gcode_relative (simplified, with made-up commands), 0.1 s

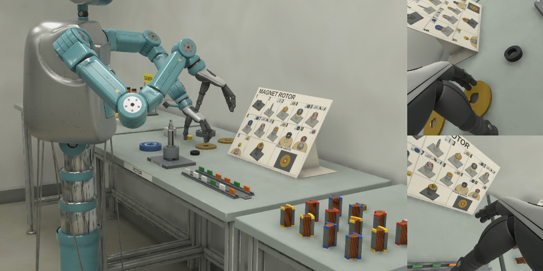R 513 -198 240, 0 0 -100, 100 0 0, 96, tips 15 -12 123, 21 106 124, 4 106 125. L 455 245 39, 0 0 -100, -87 49 0, 84, tips 15 3 125, 21 -96 126, 4 -96 126. Base. Camera 430 -2204 551, 2 98 -20, 100 -2 1

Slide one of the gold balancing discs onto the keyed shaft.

T2 G91 G1 X11.7 Y-0.6 Z0.8 A0.0 B0.0 C0.0 S83.6
